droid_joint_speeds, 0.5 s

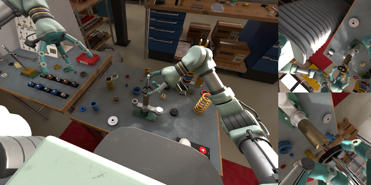R joints 58 8 -46 85 -127 115 88, 453 93 944, -35 65 -68, -34 59 73, 54, tips 0 28 102, 35 22 146, -33 13 146. L joints 109 75 -91 92 -100 148 30, 335 380 1105, -37 -56 -74, 40 62 -68, 142, tips 0 82 147, 71 -41 147, -71 -41 147. Torso joints 333. Base. Head 19 51. Camera 98 28 1366, 59 21 -78, 33 -94 0

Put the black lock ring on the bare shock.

[-0.01, 0.00, -0.01, -0.01, 0.00, -0.01, -0.01, 0.72, 0.000, 0.000, 0.000, 0.000, 0.000, 0.000, 0.000, 0.000, 0.000, 0.00, 0.00, 0.00, 0.00, 0.00, 0.00, 0.00, 0.00, 0.000, 0.000, 0.000, 0.000, 0.000, 0.000, 0.000, 0.000, 0.000, 0.000, 0.000, 0.000, 0.000, 0.00, 0.00]
